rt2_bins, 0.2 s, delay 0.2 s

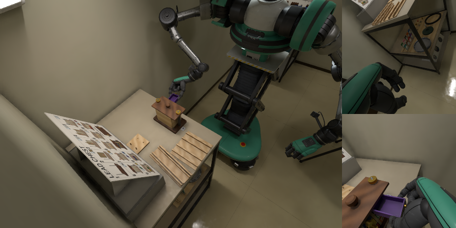R 444 -225 904, 70 14 -70, 15 -99 -4, 24, tips 14 20 124, 14 73 125, 6 45 63, -11 43 56, -22 42 51. L 306 409 791, 0 0 -100, -80 60 0, 13, tips 15 -33 124, 24 -61 125, 7 -61 125, -10 -40 66, -21 -39 60. Base. Camera 964 317 1672, -41 -48 -78, -67 74 -9

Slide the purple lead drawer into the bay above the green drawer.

0 130 130 128 128 128 123 231 128 128 128 128 128 128 128 128 128 128 128 128 128 128 128 128 128 128 128 128 128 220 128 128 128 128 128 128 128 128 128 128 128 128 128 128 128 128 128 128
